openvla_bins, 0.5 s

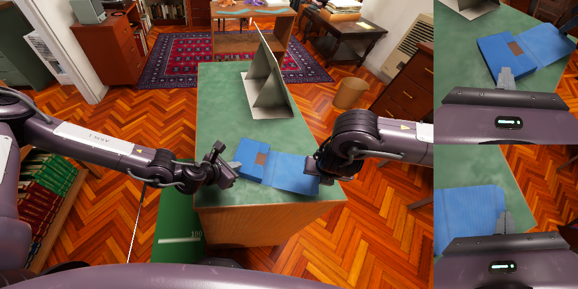R 336 96 565, 33 31 89, 91 14 -39, 0. L 70 71 590, 66 -5 75, 62 60 -50, 0. Base. Camera 547, -1 -63 -77

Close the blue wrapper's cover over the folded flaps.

102 88 95 102 183 84 0 128 128 128 128 128 128 3 128 128 128
